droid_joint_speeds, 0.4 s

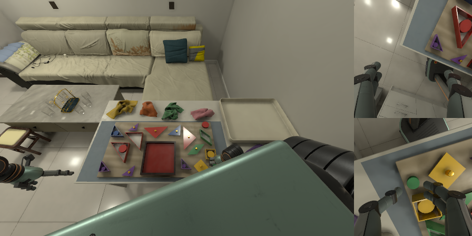R joints -42 27 117 22 -72 -45, 195 -323 847, 2 3 -100, 55 83 3, 43, tips 0 -31 146, 12 29 146, -12 29 146. L joints -15 71 105 68 -81 104, 379 491 1029, 0 0 -100, 0 -100 0, 126, tips 0 75 145, 12 -74 147, -12 -74 147. Torso joints 885. Base. Head -20 56. Camera 117 -23 1635, 53 -19 -83, -34 -94 0

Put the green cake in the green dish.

[-0.02, -0.01, 0.01, -0.03, 0.00, -0.09, 0.65, 0.000, 0.000, 0.000, 0.000, 0.000, 0.000, 0.000, 0.000, 0.000, -0.01, 0.01, 0.00, 0.01, 0.01, 0.00, 0.00, 0.000, 0.000, 0.000, 0.000, 0.000, 0.000, 0.000, 0.000, 0.000, 0.000, 0.000, 0.000, 0.000, 0.00, 0.00]
